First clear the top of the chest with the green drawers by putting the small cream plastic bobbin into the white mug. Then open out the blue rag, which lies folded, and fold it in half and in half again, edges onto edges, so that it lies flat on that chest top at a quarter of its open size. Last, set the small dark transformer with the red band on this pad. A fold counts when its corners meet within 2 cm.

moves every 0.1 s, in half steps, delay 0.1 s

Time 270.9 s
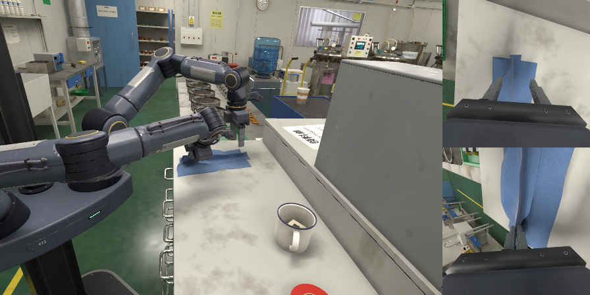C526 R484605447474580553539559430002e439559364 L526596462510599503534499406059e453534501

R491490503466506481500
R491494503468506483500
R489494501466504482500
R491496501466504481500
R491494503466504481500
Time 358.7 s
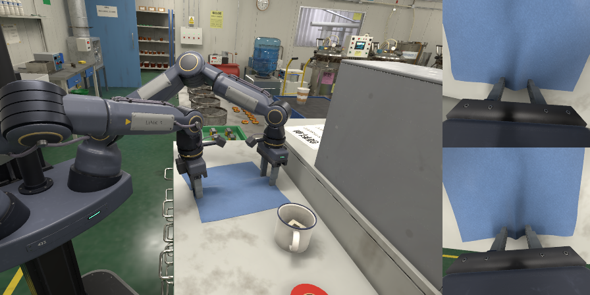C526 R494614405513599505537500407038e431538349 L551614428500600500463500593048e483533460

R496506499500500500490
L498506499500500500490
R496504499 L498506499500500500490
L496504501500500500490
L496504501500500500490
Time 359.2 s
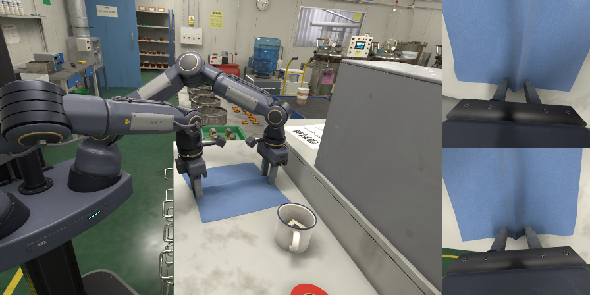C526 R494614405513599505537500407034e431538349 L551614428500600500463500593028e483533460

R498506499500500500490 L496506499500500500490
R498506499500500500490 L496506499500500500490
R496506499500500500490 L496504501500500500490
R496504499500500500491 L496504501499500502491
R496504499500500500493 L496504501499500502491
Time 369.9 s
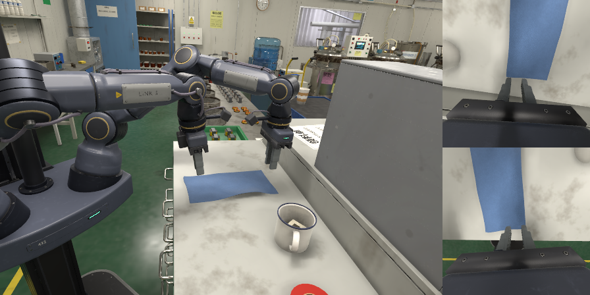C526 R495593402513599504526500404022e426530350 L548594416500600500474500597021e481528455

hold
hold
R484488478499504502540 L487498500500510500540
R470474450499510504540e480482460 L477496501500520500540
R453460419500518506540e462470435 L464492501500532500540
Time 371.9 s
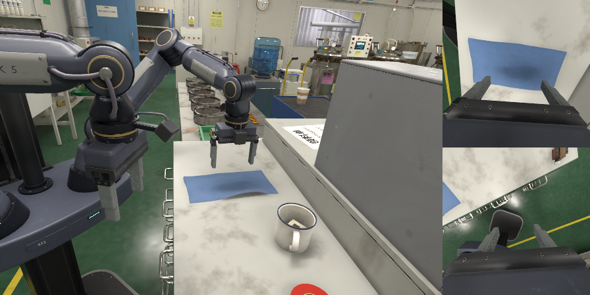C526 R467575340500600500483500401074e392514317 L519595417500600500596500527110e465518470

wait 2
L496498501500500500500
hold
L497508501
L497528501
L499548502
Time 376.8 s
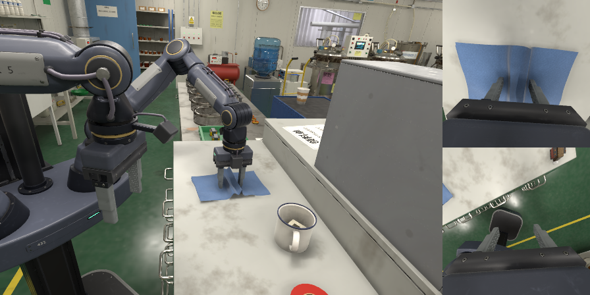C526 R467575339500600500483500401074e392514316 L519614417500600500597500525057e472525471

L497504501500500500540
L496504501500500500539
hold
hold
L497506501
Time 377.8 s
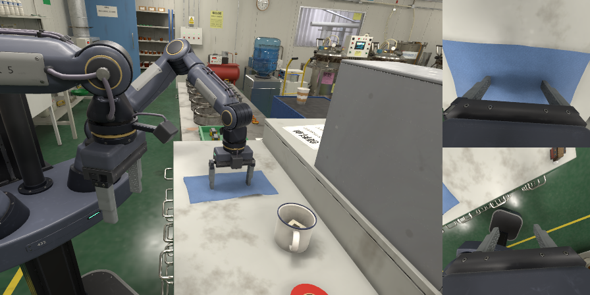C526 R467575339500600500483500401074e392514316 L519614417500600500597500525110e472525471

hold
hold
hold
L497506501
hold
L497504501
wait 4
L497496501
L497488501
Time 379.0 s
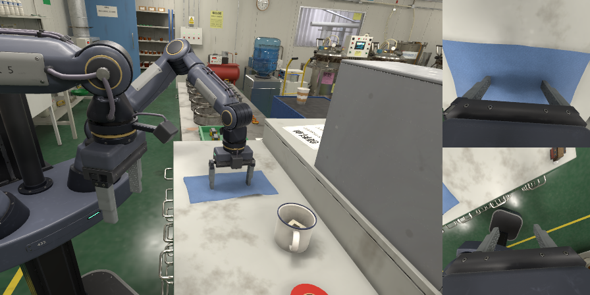C526 R467575339500600500483500401074e392514316 L519614417500600500597500525110e472525471

L497488501
hold
hold
hold
L496496499500500500460
L496494499500500500460
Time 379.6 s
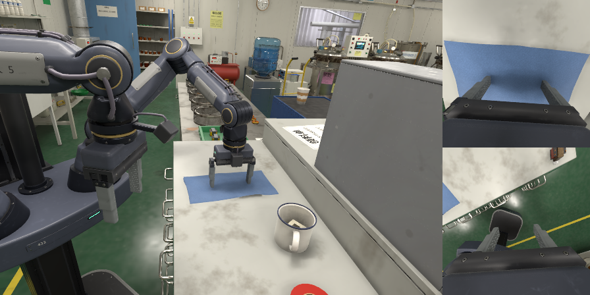C526 R467575340500600500483500401074e392514316 L519613417500600500597500525110e471524471

L498494499500500500460
hold
L497498501500500500460
L496498501500500500472
hold
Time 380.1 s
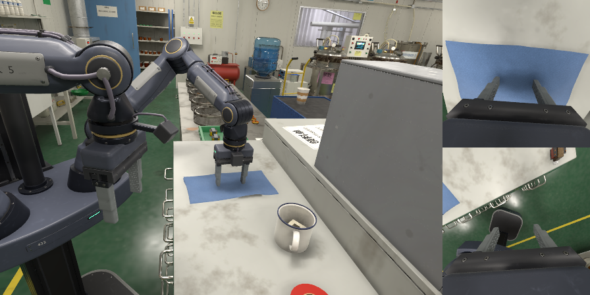C526 R467575340500600500483500401074e392514316 L519612417500600500597500525064e471524471

hold
L498498499
hold
hold
L498506499
L496512499
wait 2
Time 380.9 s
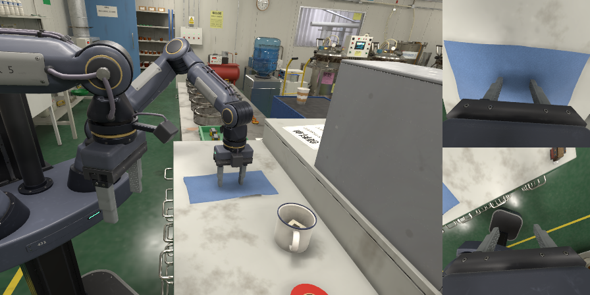C526 R467575340500600500483500401074e392514316 L519614417499600500597501525058e472525471

L498498499
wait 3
L498500499
L498504499
L496506501
L496506501
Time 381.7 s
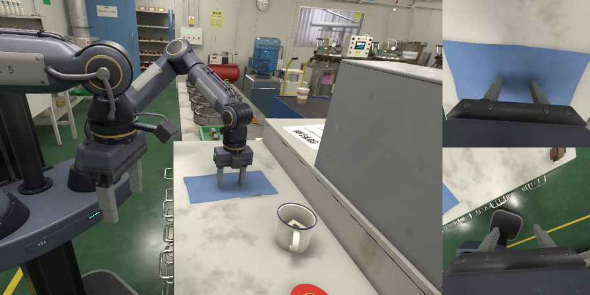C526 R467575340500600500483500401074e392514316 L519614417500600500597500525058e472525471

hold
L496508501500500500500
hold
hold
hold
L497506501500500500490
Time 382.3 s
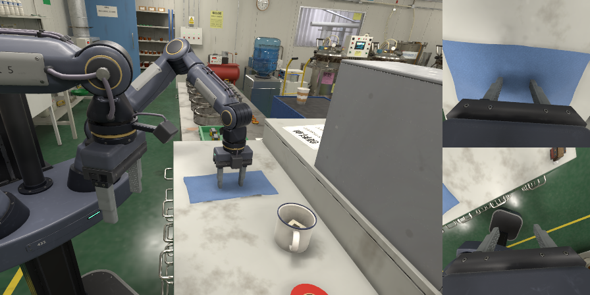C526 R467575339500600500483500401074e392514316 L519614417500600500597500525058e472525471

L498506499500500500490
L498506499500498500490
L496506501
L496506501500500500490
L497506501500500500490
L497506501500500500490
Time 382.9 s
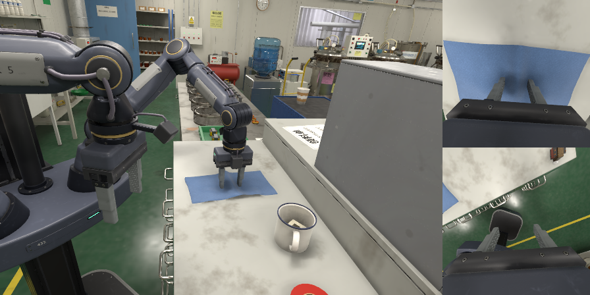C526 R467575339500600500483500401074e392514316 L519614416500600500597500526048e472525471

hold
L495506503500500500490
L496506501500500500490
L497506501502500501490
L497506501502500501490
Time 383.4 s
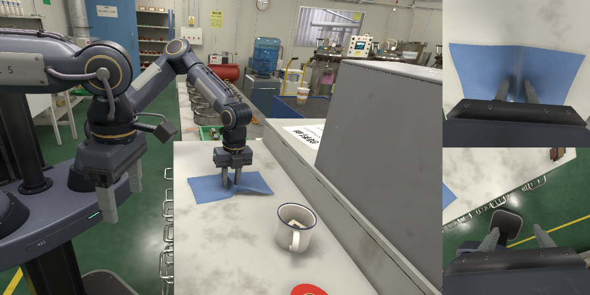C526 R467575339500600500483500401074e392514316 L519614416500600500597500526027e472525471

L497506503500500500490
L497506501500500500490
L497506501500500500491
L496506501500500500495
L495506503
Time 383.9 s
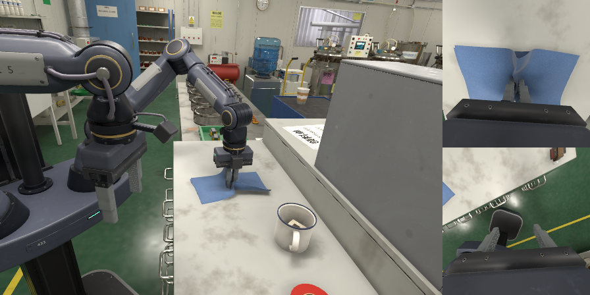C526 R467575339500600500483500401074e392514316 L520614416500600500597500526003e472525471

hold
hold
L495502503
L495500503
hold
L496498501
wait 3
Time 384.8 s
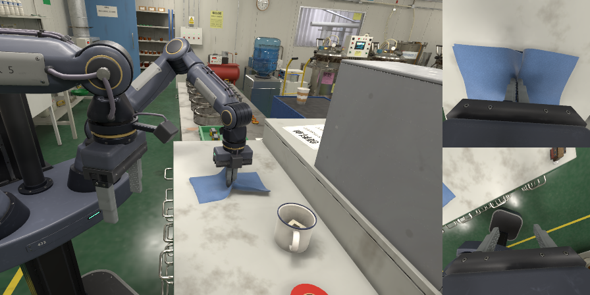C526 R467575340500600500483500401074e392514316 L519614417500600500597500526003e471524471

hold
hold
L497500501
L497502501
L498504499
L498506499
hold
hold
L497506501500500500531
L496504501
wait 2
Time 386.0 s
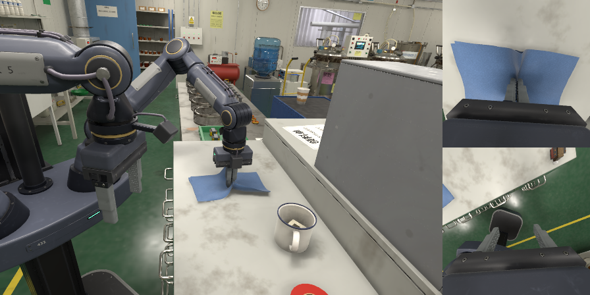C526 R467575339500600500483500401074e392514316 L519614417500600500597500526014e471524471

hold
hold
hold
L498504499
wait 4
L498506499
hold
L497504501
hold
hold
L497504501500500500532
hold
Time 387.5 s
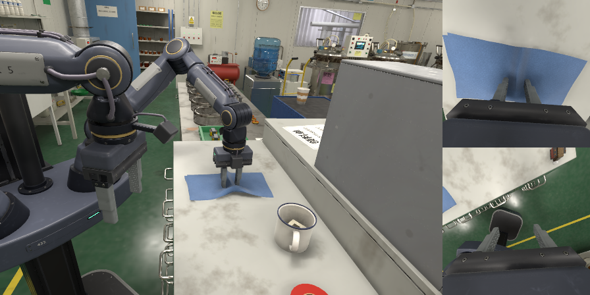C526 R467575339500600500483500401074e392514316 L519614417500600500597500526034e472525471

L498504499
hold
L496504501
L496504501
hold
hold
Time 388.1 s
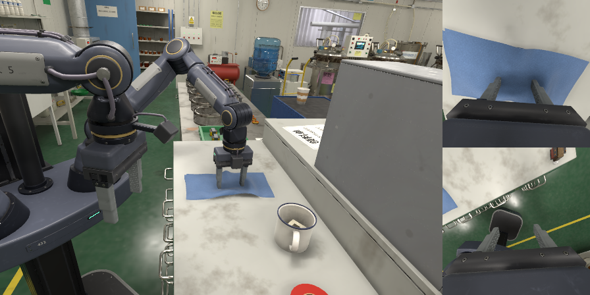C526 R467575339500600500483500401074e392514316 L519614417500600500597500526065e472525471

L496506501
hold
L496504501
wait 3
L496484499500500500492
L497462495
L502446482500500500492
L504442468
L506448462
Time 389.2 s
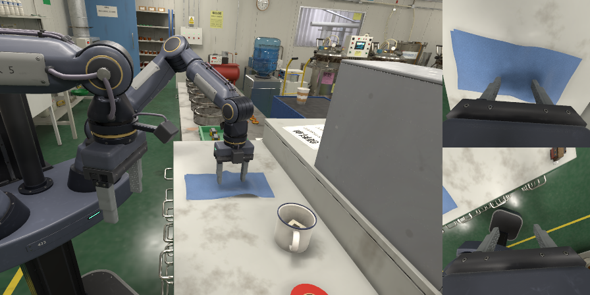C526 R467575340500600500483500401074e392514316 L520607414500600500597500526058e470522469

L505456466
L501474479
hold
hold
hold
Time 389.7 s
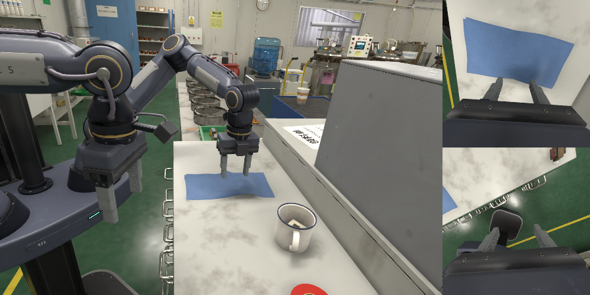C526 R467575340500600500483500401074e392514316 L521599409500600500597500526058e471521466

hold
hold
L492520491501510498503
L486542485501518498500
L486550485500516500500e523524499
L490544491500510500500
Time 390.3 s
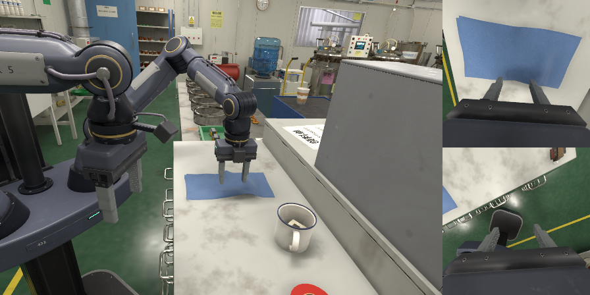C526 R467575339500600500483500401074e392514316 L519606406500600500599500517058e474524466

L495540496500506500500
L496534499
L496520499
hold
L498498499501500498497
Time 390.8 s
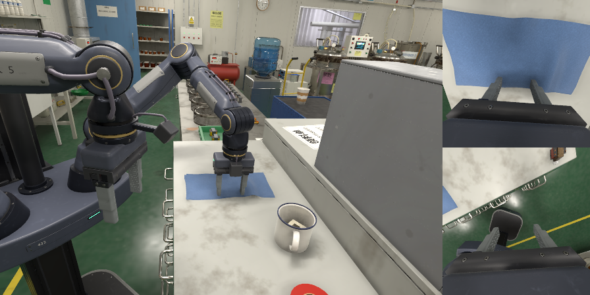C526 R467575340500600500483500401074e392514316 L519614406500600500599500514061e477527465

hold
hold
L498498499498500499509
hold
L496498501500500500500
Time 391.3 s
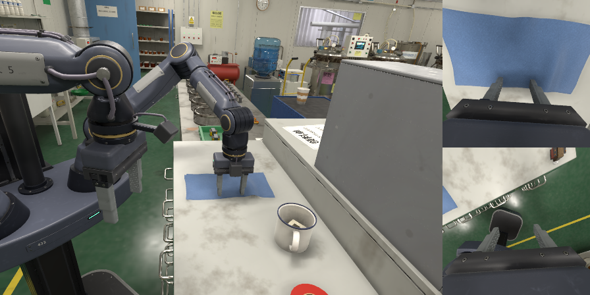C526 R467575340500600500483500401074e392514316 L519614406501600500599499514058e476527466

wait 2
L498498499
hold
L498500499
L498504499
L498504499
L497504501
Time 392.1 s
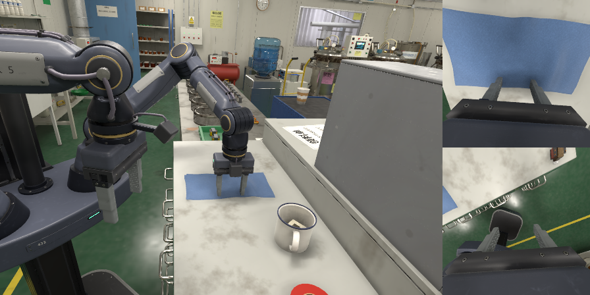C526 R467575340500600500483500401074e392514316 L519614406500600500599500514060e477527465

L497506501
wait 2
L498504499500500500490
L498504499500500500490
L498504499500500500490
hold
L497506501500500500490
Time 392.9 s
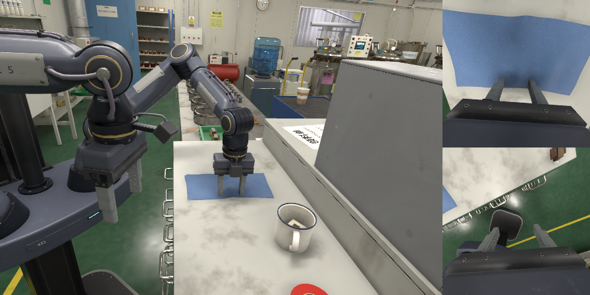C526 R467575339500600500483500401074e392514316 L519614405500600500599500514050e477527465

L497504501500500500490
L498504499500500500490
L497504501500500500490
L497504501500500500490
L498506499498500499490
L497504501500500500490
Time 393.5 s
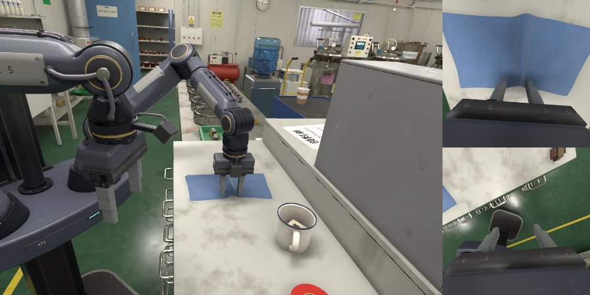C526 R467575339500600500483500401074e392514316 L519614405500600500599500514040e477527465

hold
L496504501500500500494
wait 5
L497502501
L497500501
L497494501
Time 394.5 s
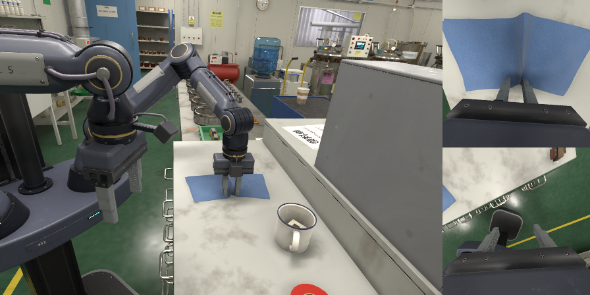C526 R467575339500600500483500401074e392514316 L519614405500600500599500514025e477527465

L497490501
hold
hold
hold
L496480501501498498525
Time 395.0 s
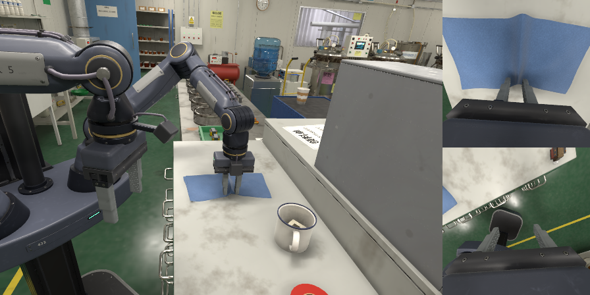C526 R467575340500600500483500401074e392514316 L519613406500600500599500514025e476527465

L494462504
L493460521
L493474540
L492486550
L491492547
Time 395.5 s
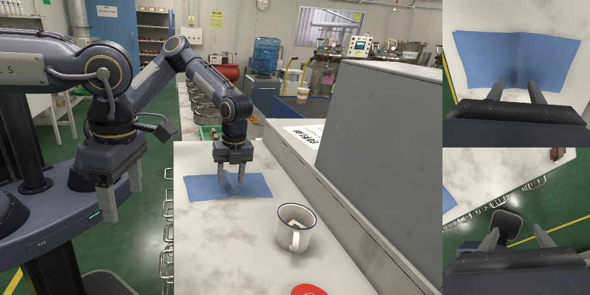C526 R467575340500600500483500401074e392514316 L518606413501600500599499515050e469521469

L493496529
L496496511
hold
hold
L497510501
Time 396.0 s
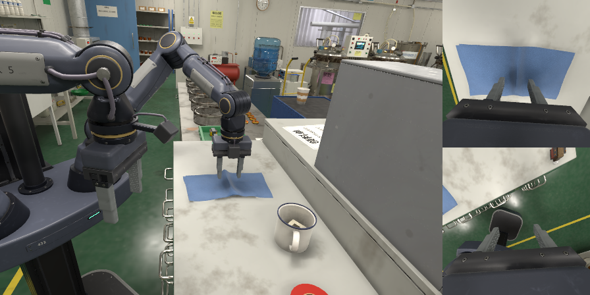C526 R467575339500600500483500401074e392514316 L518606416501600500599499515050e467520470

L497520503499500502500
L497526503
L499524504
L499524504
L499522502e513516506
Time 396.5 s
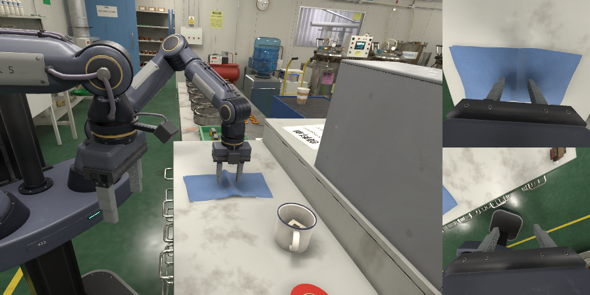C526 R467575340500600500483500401074e392514316 L518612417500600500599500515050e469522471

L497514501
hold
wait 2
L498498499500500500497
hold
L496498499500500500496
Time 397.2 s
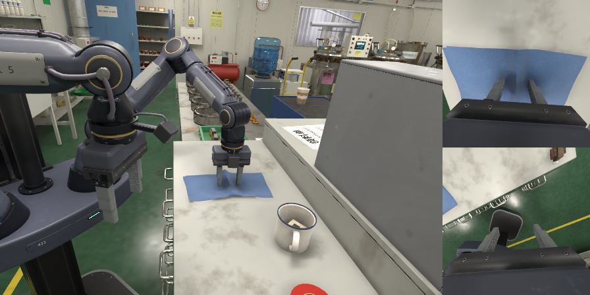C526 R467575340500600500483500401074e392514316 L518614417500600500599500515050e471524472

hold
L498498499500500500497
hold
L497498501500500500497
hold
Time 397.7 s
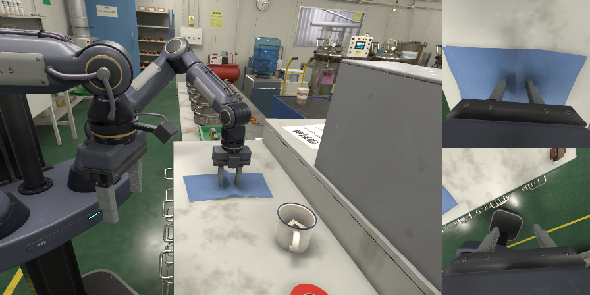C526 R467575340500600500483500401074e392514316 L518614417499600500599501515040e471524472

L496498499500500500497
hold
L498498499500500500497
hold
L497498501498500499497
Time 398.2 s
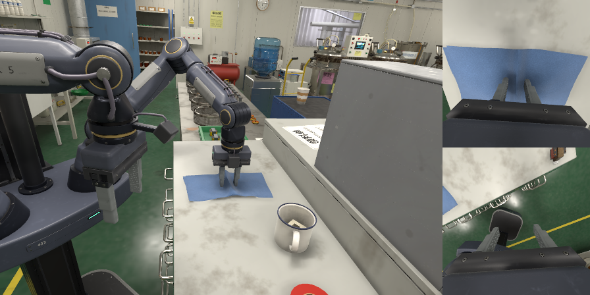C526 R467575340500600500483500401074e392514316 L518614417499600500599501515034e471524472

hold
L496498499500500500497
hold
L498498499501500498497
hold
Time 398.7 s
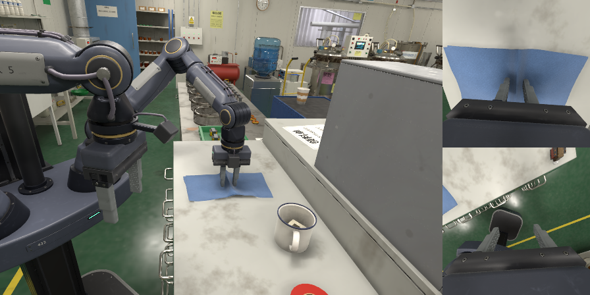C526 R467575340500600500483500401074e392514316 L518614417499600500599501515025e471524472

L497498501500500500497
hold
L496498499500500500497
hold
L498498499500500500497
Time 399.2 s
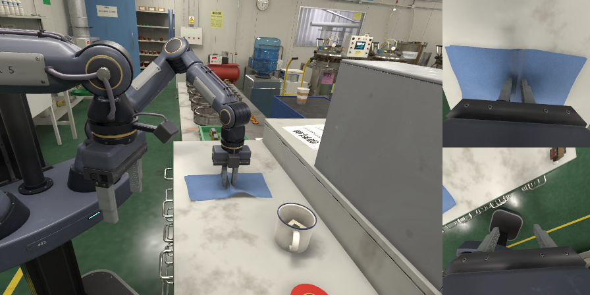C526 R467575340500600500483500401074e392514316 L518614417500600500599501515019e470524472

hold
L497498501500500500497
hold
L496498499500500500497
hold
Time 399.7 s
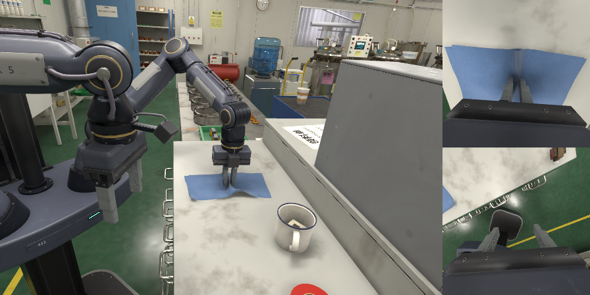C526 R467575340500600500483500401074e392514316 L518614417499600499599501515010e470524472

L498498499500500500497
hold
L497500501501500498497
hold
L496498501500500500500
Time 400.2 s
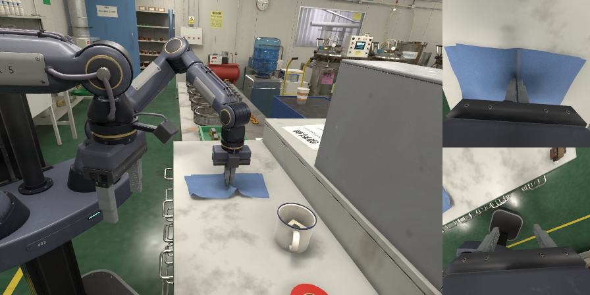C526 R467575340500600500483500401074e392514316 L518614417500600500599500515002e470524472

hold
L498498499
L498498499500500500508
hold
hold
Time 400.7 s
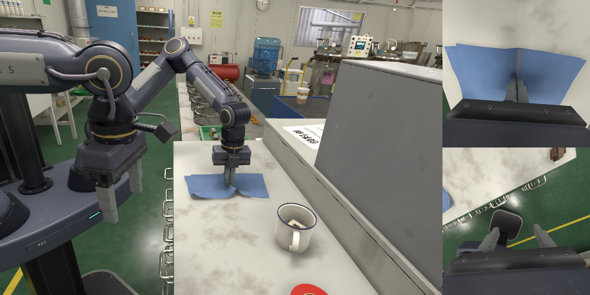C526 R467575340500600500483500401074e392514316 L518614417499600500599501515002e470524472

hold
hold
L498498499500500500540
L498498499500500500540
L498498499500500500536
hold
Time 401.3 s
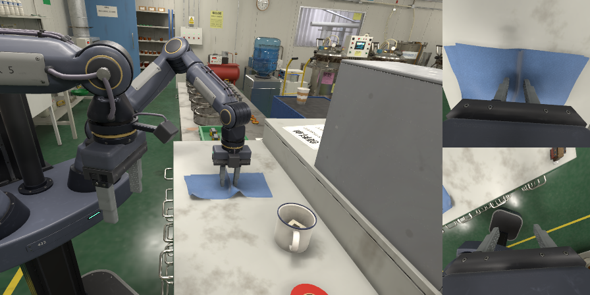C526 R467575340500600500483500401074e392514316 L518614417499600499599501515042e471524472

hold
hold
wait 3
L498500499
L498502499
L496502499
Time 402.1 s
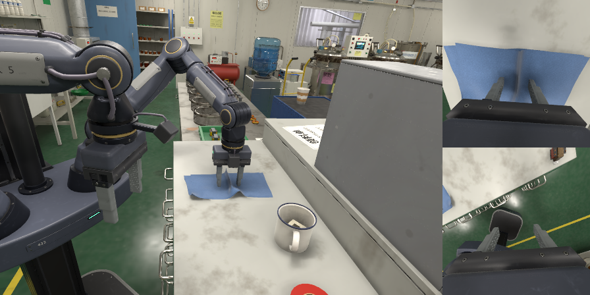C526 R467575340500600500483500401074e392514316 L518614417499600499599501515052e471524472

L496502501
hold
L498500499500500500500
L496500501
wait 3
L496482499
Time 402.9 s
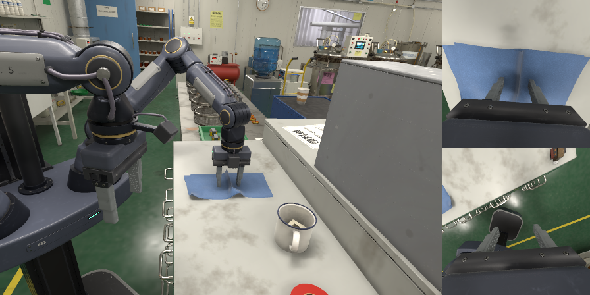C526 R467575339500600500483500401074e392514316 L518614417500600500599500515052e470524472

L497466495
L501460479501500498500
L502466463
L502474456
L502480461
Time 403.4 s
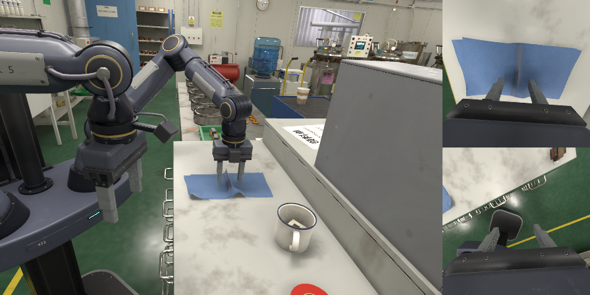C526 R467575340500600500483500401074e392514316 L518607412500600500599500515052e471522468

L501488477
hold
hold
hold
L496502526
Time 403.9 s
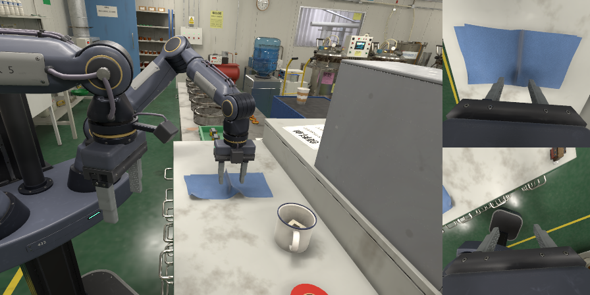C526 R467575340500600500483500401074e392514316 L519605408500600500599500515052e472523467

L494508551
L492518556
L493528548
L494536530
L496534511e514518509
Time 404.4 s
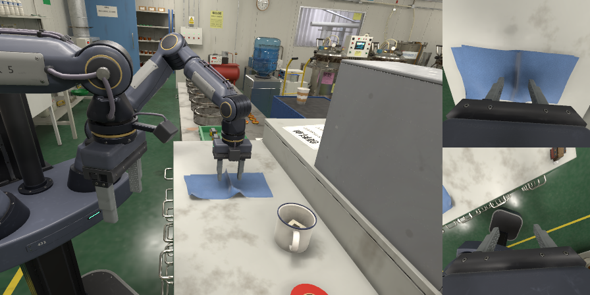C526 R467575340500600500483500401074e392514316 L518611420500600500599500515052e468521472

L497520501
hold
hold
hold
hold
L498502499
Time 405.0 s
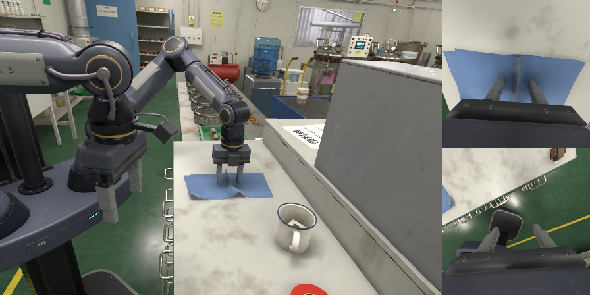C526 R467575340500600500483500401074e392514316 L518614420500600500599500515052e469523473

L498504499
L496504499
L498506499
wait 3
L498506499500500500538
L498504499
